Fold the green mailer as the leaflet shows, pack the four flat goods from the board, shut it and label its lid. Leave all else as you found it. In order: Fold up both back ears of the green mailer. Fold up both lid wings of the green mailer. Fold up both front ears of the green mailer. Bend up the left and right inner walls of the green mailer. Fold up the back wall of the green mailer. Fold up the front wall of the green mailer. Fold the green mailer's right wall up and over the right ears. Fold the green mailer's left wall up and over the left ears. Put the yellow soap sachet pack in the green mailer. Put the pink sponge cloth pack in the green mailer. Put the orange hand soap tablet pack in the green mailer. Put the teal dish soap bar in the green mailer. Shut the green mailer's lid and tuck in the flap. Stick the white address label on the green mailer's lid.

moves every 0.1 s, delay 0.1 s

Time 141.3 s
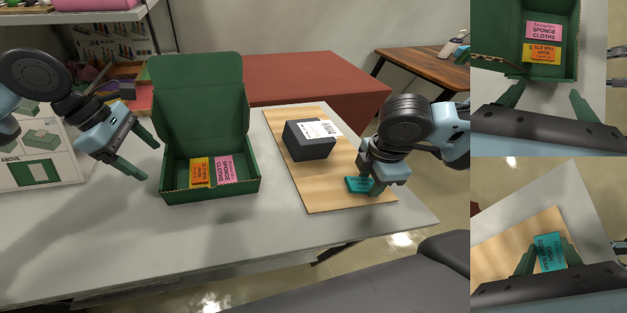C549 R592599311525597497491499400047e639535268 L453578314542591500501500400086e380537255 E487548

R501461501
R500455501
R500458500
R500475500
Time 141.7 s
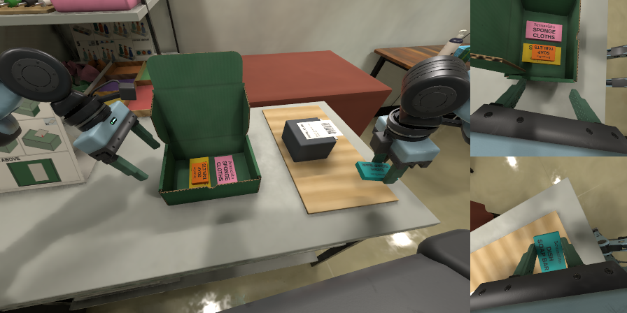C549 R592583312525597497491500400047e640533267 L453578314542591500501500400086e380537255 E487548

R501492500
hold
hold
R488500502500489500500
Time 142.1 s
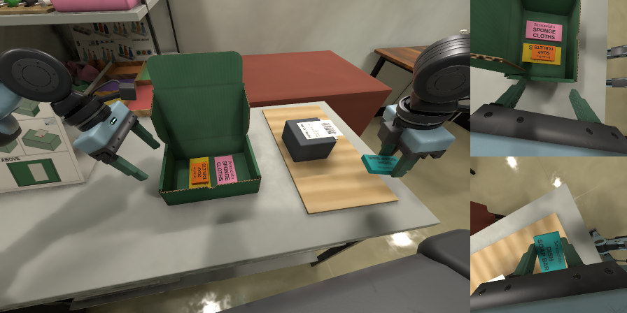C549 R592578312525597497491499400047e639531267 L453578314542591500501500400086e380537255 E487548

R476500504500478500500
R471499506500473500500
R471499506500473501500e488488515
R471500506500473501500
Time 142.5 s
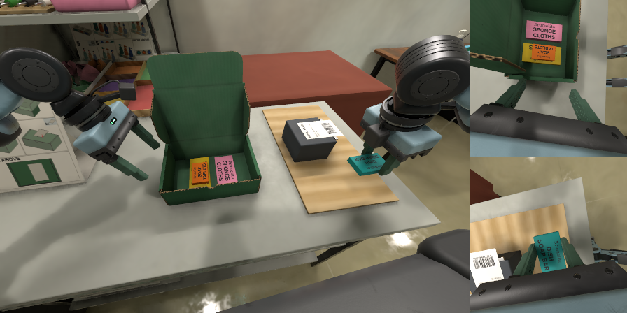C549 R582578313525597505522499403047e636529272 L453578314542591500501500400086e381537255 E487548

R471500505500474500500
R470500505500474500500
R470499505500473501500
R471499505500473501500
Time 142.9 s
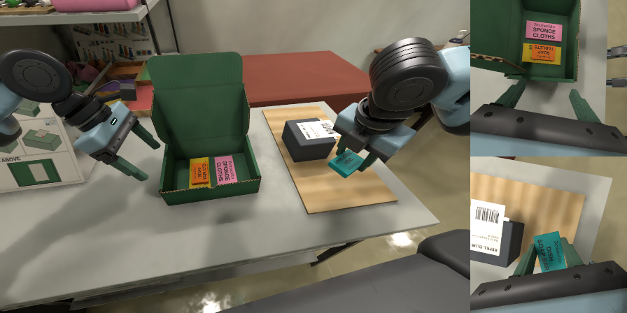C549 R569578316521597514558499419047e630525279 L453578314542591500501500400086e381537255 E487548

R471500505500474501500e487492512
R470500506500474501500
R469500506500473501500
R468500505500473500500
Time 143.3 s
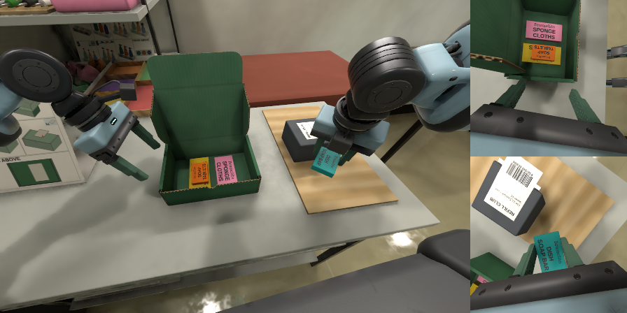C549 R556578318513597521586499449047e624522285 L453578314542591500501500400086e381537256 E487548

R467499504501474500500
R463499503501474501500
R458500503500474501500e474493517
R450500502500475500500e465491521
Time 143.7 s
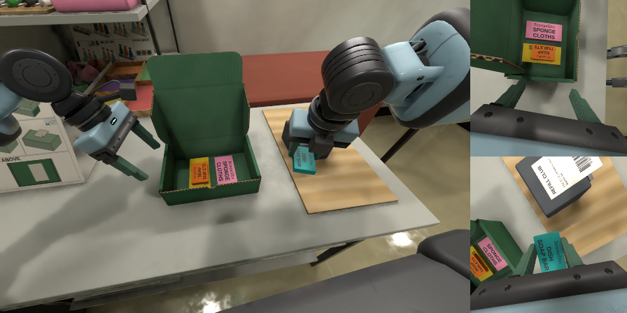C549 R538578320502597525600500491047e613520293 L453578314542591500501500400086e380537256 E487548

R443500501500477500500e457491523
R438501498500484501500
R436501497500492501500
R438503498
